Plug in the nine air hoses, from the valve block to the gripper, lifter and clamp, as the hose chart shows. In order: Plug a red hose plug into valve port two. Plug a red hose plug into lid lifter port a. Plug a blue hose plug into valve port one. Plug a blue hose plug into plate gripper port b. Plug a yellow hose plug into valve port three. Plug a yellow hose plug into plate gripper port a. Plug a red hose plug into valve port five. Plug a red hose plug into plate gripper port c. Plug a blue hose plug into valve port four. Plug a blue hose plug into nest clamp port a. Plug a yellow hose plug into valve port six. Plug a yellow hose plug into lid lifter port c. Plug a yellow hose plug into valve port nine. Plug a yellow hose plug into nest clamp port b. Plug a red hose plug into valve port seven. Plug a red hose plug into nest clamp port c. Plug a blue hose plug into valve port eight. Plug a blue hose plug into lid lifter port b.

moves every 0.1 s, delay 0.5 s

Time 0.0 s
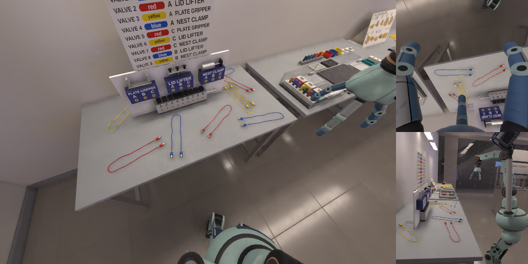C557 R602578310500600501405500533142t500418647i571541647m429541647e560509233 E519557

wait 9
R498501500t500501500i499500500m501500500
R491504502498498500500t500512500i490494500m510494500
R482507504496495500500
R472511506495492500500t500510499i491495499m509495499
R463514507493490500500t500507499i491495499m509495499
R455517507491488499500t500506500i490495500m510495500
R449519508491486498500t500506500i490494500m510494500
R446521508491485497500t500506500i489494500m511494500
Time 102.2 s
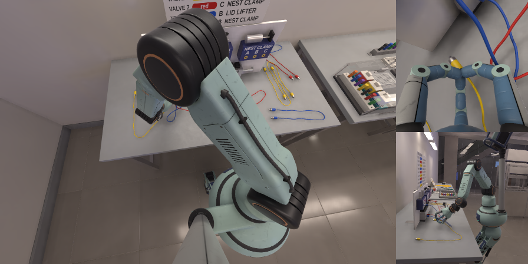C568 R463652358508566575530570435001t500491630i508502632m491502633e498537289 E491568

R542505524500503505500
R527509531500502504500
R513511532500502502500
R503510528
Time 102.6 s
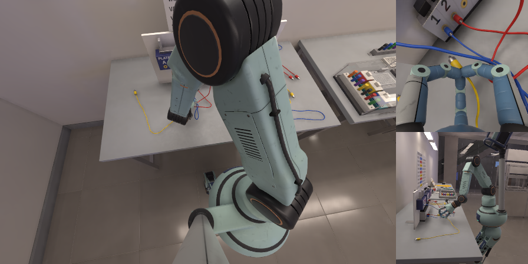C568 R490652356504566575533570437001t500491630i508502633m491502633e512529292 E491568

R499508521
R499506514
R500502507
R500501502
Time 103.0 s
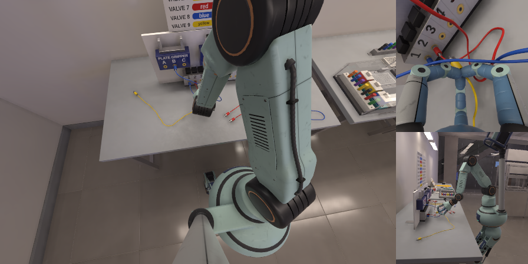C568 R508654366502566575527572436001t500491630i508502633m491502633e523529300 E491568

Rt500506496m515495489
hold
R500500501
R499499503500498500500i485494489
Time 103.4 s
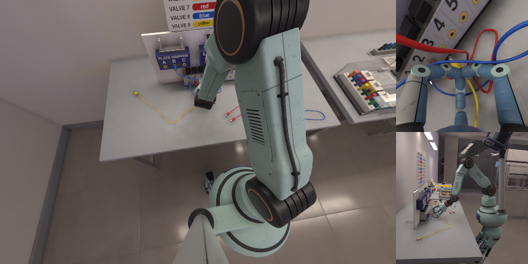C568 R509657376503566575526572436001t500491630i508502633m491501633e523534305 E491568

R499499506500497500500
R499499507500497500500
R499500507501497500500
R499500506
R499500506
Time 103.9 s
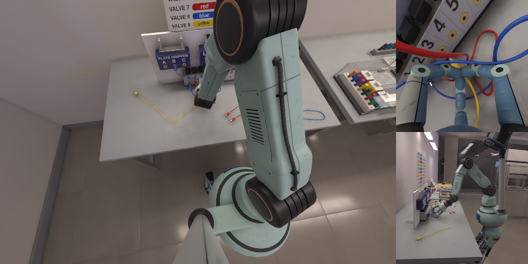C568 R509658377503566575526572436001t500491630i508502633m492501633e523534305 E491568

R499499506
R499500507
R498500507
R498500507
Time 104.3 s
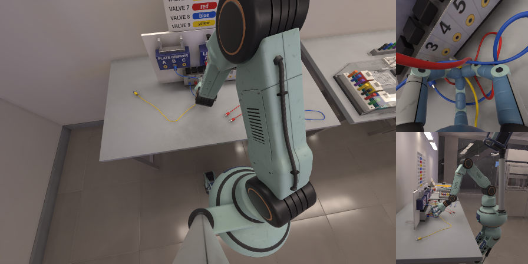C568 R509657379499565576529573437001t500491630i508502633m491501633e524535306 E491568

R498499508
R498500510
R498500511
R498499512
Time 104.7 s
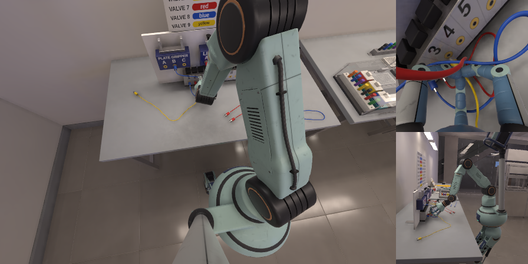C568 R508657382499565576529573438001t500491630i508502633m492502633e525535307 E491568

R498499513t500505497
R498499513
R498500512
R498500509
